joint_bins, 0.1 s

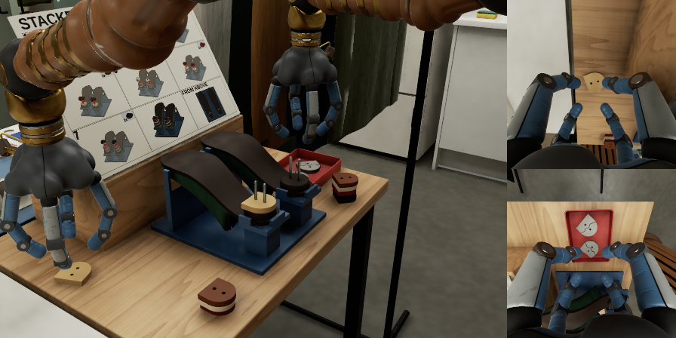R joints 9 -2 17 89 1 -87 -156, 474 -440 125, 0 0 -100, -64 77 0, 59, tips 0 -39 179, 40 0 178, 0 40 179, -39 0 178. L joints -21 24 7 47 -3 -71 148, 654 63 72, -1 0 -100, 68 -73 0, 62, tips 0 41 179, 41 0 179, 0 -41 179, -40 0 179. Torso joints 802. Camera 59 504 529, 45 -78 -44, -87 -49 -1

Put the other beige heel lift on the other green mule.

128 128 128 128 128 128 128 77 128 128 128 128 128 128 128 128 128 128 128 128 128 131 128 122 128 132 128 81 128 128 128 128 128 128 128 128 128 128 128 128 128
